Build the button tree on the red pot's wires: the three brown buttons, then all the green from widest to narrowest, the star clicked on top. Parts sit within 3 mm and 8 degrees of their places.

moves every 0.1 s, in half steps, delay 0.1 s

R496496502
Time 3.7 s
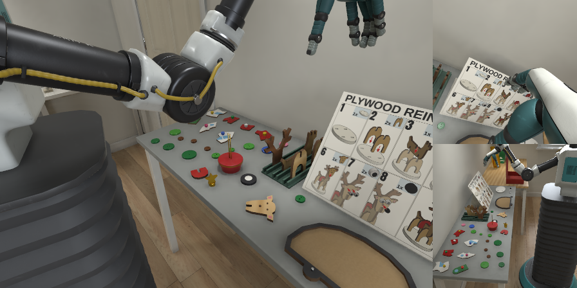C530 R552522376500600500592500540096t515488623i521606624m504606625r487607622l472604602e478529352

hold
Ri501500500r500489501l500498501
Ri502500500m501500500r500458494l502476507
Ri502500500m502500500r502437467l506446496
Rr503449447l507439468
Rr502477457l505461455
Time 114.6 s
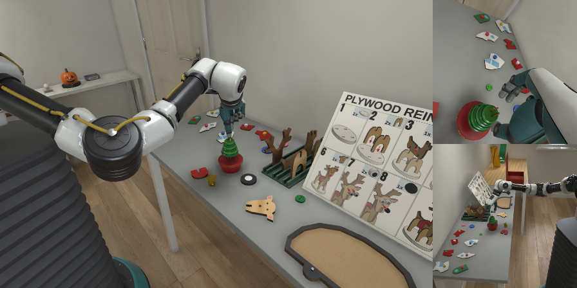C530 R500589430502600502507498600039t515520624i524574626m507575626r490540566l479539559e445553348

R513474485497526503500
R519482482497528503500
R525488474496530504500
R531494468496534504500
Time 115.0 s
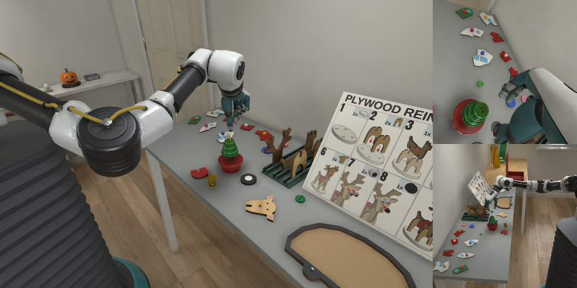C530 R503583427500600500523500597039t515520624i524574626m507574626r490540566l479539559e446548345

R539498462495538503500
R544500459496540502500
R550500459499542501500
R553502456500542500500
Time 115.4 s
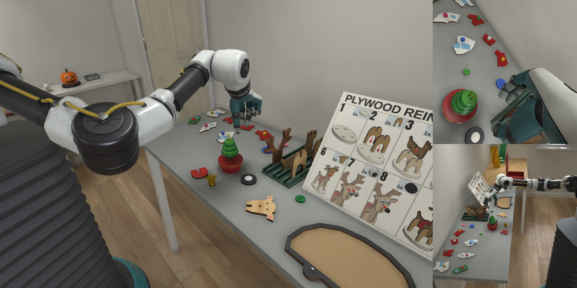C530 R511583420497600498546503589039t515520624i524574626m507574626r490540566l479539559e446545342

R554504454501542499500
R557504454501542499500
R558504453503542497500
R561508450504542496500
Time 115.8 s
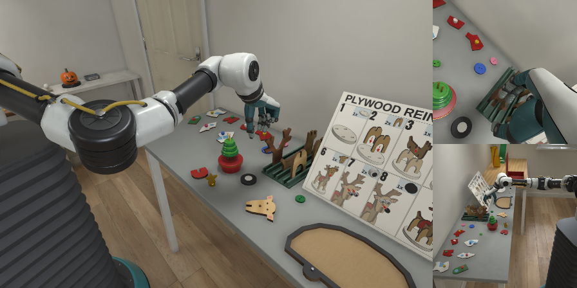C530 R522584412496600500569503572039t515520624i524574626m507574626r490540566l479539559e446544341

R562516445504540493500
R562524445503540494500
R560536441503542494500
R559550440503542494500
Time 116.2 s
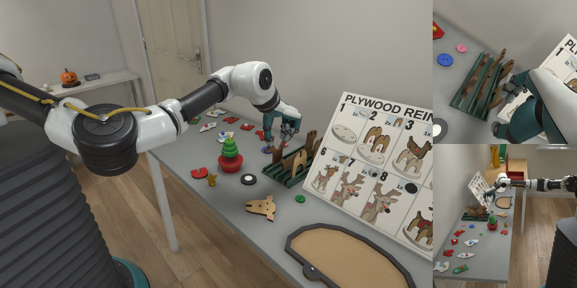C530 R535587401499600503586499551039t515520624i524574626m507574626r490540566l479539559e446547343

R552570439501540496500
R541588445499538499500
R521598455494534500500
R508598467493530502500
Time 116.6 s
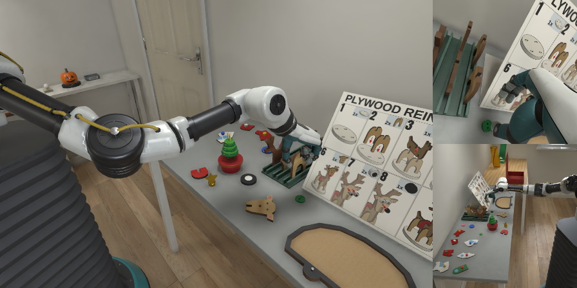C530 R546600390502600504597497525039t515520624i524574626m507574626r490540566l479539559e445555352

R497582479493520502500
R494556492496512502500
R493528499
R494508500
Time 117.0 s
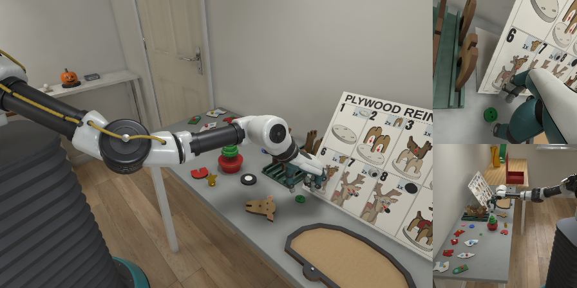C530 R547617385500600501599500511039t515520624i524574626m507574626r490540566l479539559e444561362

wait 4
R496494499
hold
hold
R494504497499500499500
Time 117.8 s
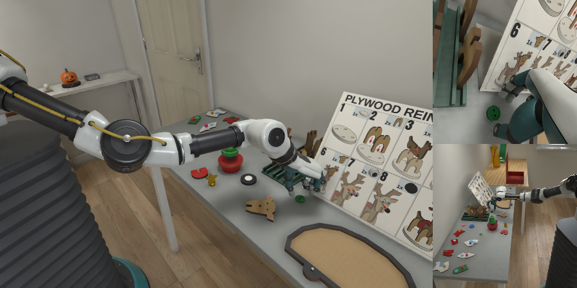C530 R547618385500600500599500510039t515520624i524574626m507574626r490540566l479539559e444561363

R494512497
R494520497500500497500
R496518499
R494516500
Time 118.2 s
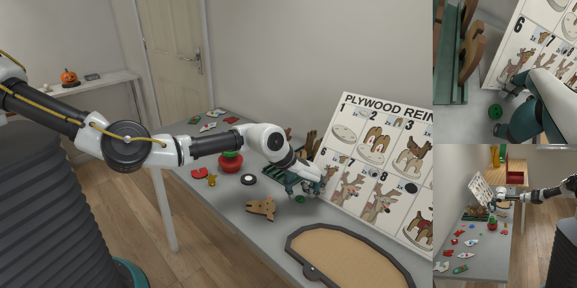C530 R547622385501600500599499510039t515520624i524574626m507574626r490540566l479539559e443562364

R494510500
R494504500
R496498499
hold
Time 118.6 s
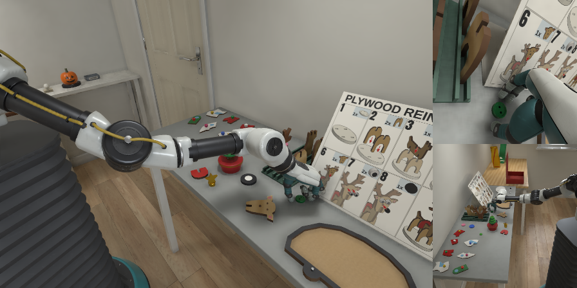C530 R547624385502600500599498510039t515520624i524574626m507574626r490540566l479539559e443563366

Rt500505500i500494500m500494500
hold
Ri500494500m500494500
Rt500505500i500495500m500495500
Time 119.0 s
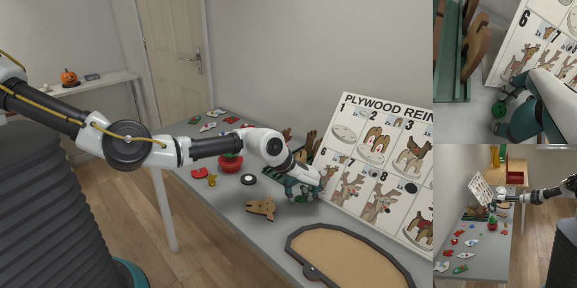C530 R546624385501600500599499510031t515522625i524569626m507568626r490540566l479539559e443563366

Rt500505500
Rt500506500
Rt501503499i500498499m500498499
Rt501504499r500500499l500500499
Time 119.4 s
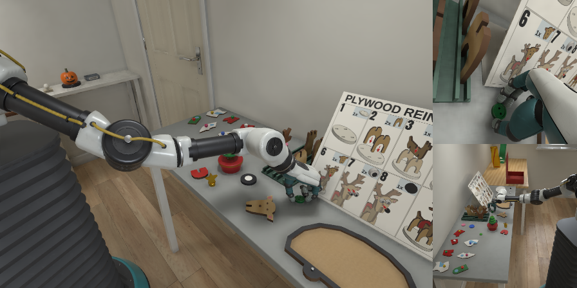C530 R546624385501600500599499510025t515525625i524565626m507564626r490540566l479539559e443563366

Ri500497499m500497499
Rr500500498l500500498
hold
hold
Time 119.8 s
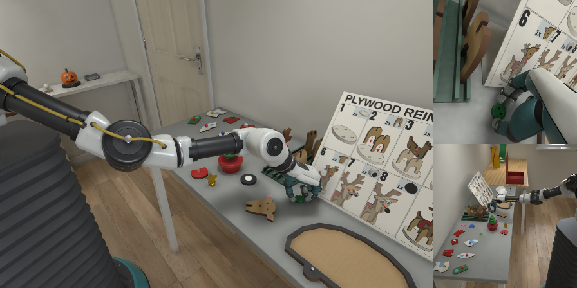C530 R547624385501600500599499510023t515525624i524563625m507563625r490540564l478539558e443563366

Ri499499500
hold
hold
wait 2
R496492499
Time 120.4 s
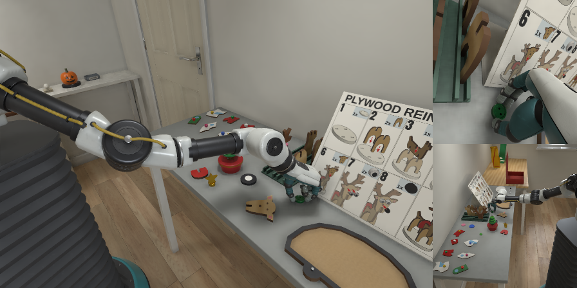C530 R547624385501600500599499510023t515525624i523563625m507563625r490540564l478539557e443563366

R496486499
R497474500
R497466500
R494460500
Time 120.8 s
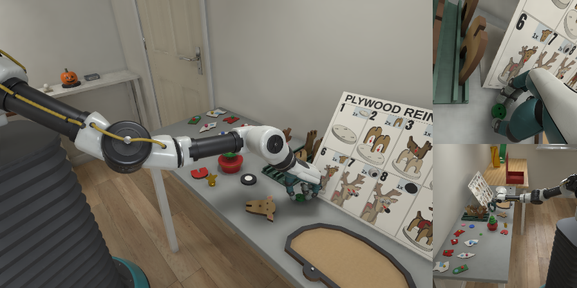C530 R547622385502600500599498510023t515525624i523564625m507563625r490540564l478539557e443563364

R493460499
R496468499
Rt499504500
hold
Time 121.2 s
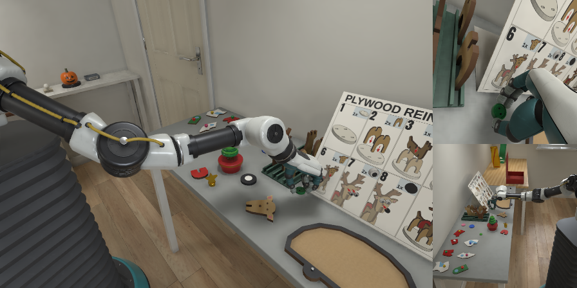C530 R546616385502600500599498510023t515525624i523564625m507563625r490540564l478539557e443561360

hold
hold
R497478500500496500500t500503499
R496458502501490501500
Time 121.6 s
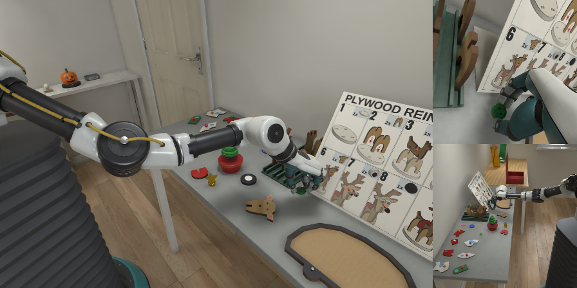C530 R547616385501600500599499510023t514525625i523563625m507563625r490540564l478539557e443561360

R494428510503482503500
R489410522503476503500
R478398537504468501500
R466398550506464503500
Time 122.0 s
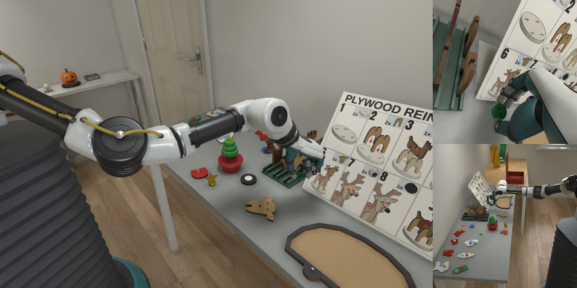C530 R546603387500600501597499523023t514525625i523563625m507563625r490540564l478539557e445557355

R451404558504462504500
R443412561502460504500
R434430559500460506500
R430446558499460507500t501504499
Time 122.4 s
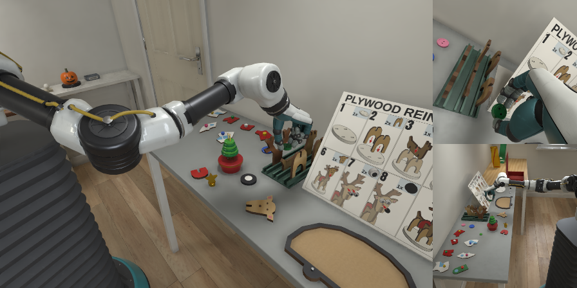C530 R537585399498600503588500547023t514525625i523563625m507563625r490540564l478539557e447547346

R429462555496460507500
R431472554496460507500
R433484551496460504500
R435492549497460503500
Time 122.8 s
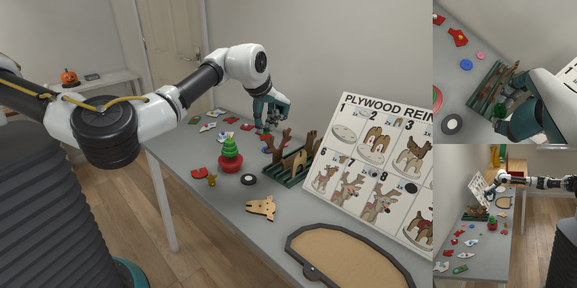C530 R524579409493600499573505568023t515525624i523564625m507563625r490540564l478539557e447542342

R438498549499458501500
R442500547501460501500
R446500548503460500500
R447502547503460500500
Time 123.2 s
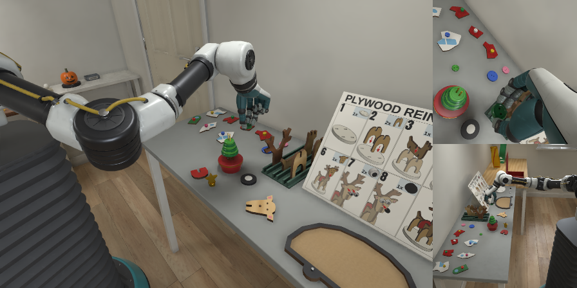C530 R513579418494600496552506585023t515525624i523564625m507563625r490540564l478539557e447544344

R452502545503460497500
R456504541503464497500
R462508533503468497500
R470512524503472497500
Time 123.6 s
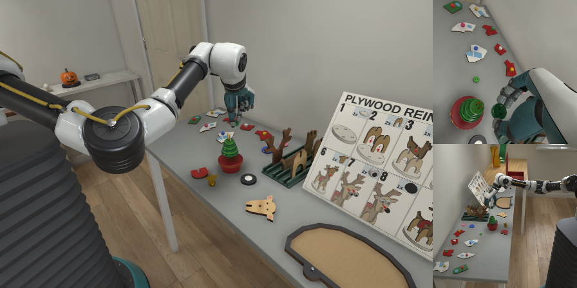C530 R504580427496600497529504596023t515525624i523564625m507563625r490540564l478539557e447549348

R477520517504474498500
R484526512504476498500
R488530508501478499500
R493526505501484499500
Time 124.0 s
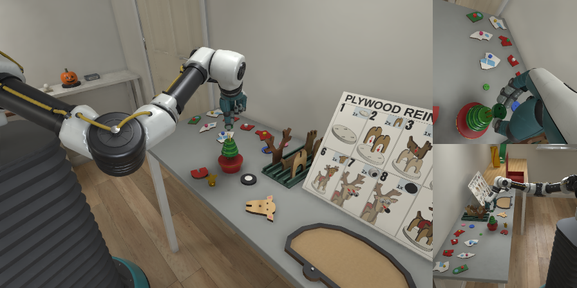C530 R500585430498600499511502599023t515525624i523564625m507563625r490540564l478539557e446553351

R496516502
hold
hold
hold
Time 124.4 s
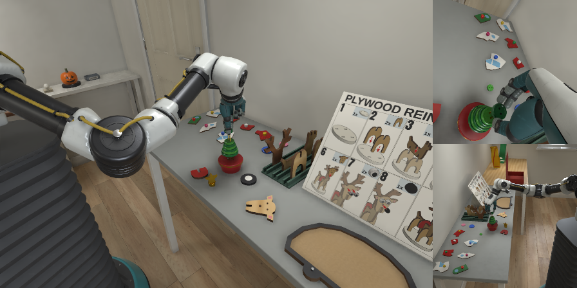C530 R500589431499600499506501600023t515525624i523564625m507563625r490540564l478539557e445556353

hold
hold
R499496499
R499498499
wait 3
R497496500501500499500
R497498500503502497500
R496502499
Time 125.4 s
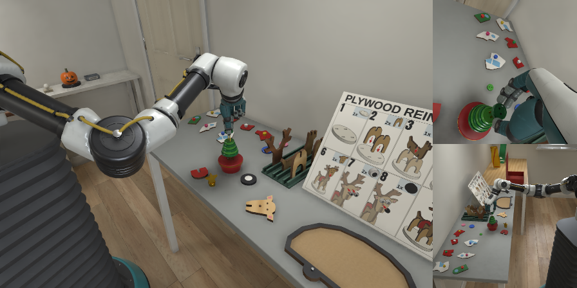C530 R500589430499600499506501600023t515525624i523564625m507563625r490540564l478539557e445556352

R497504497
R499504499
R499504501
hold
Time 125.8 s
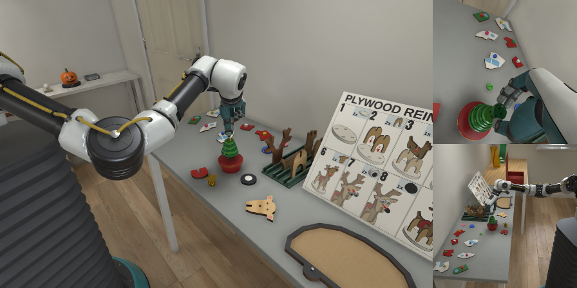C530 R500590430500600500507500600023t515525624i523564625m507563625r490540564l478539557e445555351

R497498500
hold
hold
R497508500
R497518500
